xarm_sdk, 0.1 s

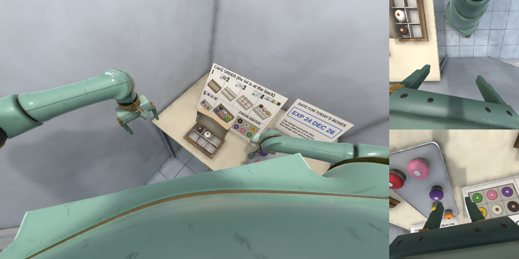R 273 -403 84, 27 -33 -91, 77 63 0, 52. L 412 140 246, -5 -2 -100, -42 91 0, 110. Base. Camera 85 -13 720, 47 -10 -87, -20 -98 0
right.set_servo_cartesian([273.3, -403.3, 84.0, 179.8, 25.1, 129.2])
right.set_gripper_position(400)
left.set_servo_cartesian([412.2, 139.9, 246.4, 179.9, -3.0, -155.1])
left.set_gripper_position(847)
base.move(0.0, 0.0, 0.0)

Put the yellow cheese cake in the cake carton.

right.set_servo_cartesian([269.7, -455.5, 77.3, 179.9, 25.5, 129.3])
left.set_servo_cartesian([412.2, 139.9, 246.3, 179.9, -3.0, -155.1])
left.set_gripper_position(850)
base.move(-0.1, 0.0, 0.0)
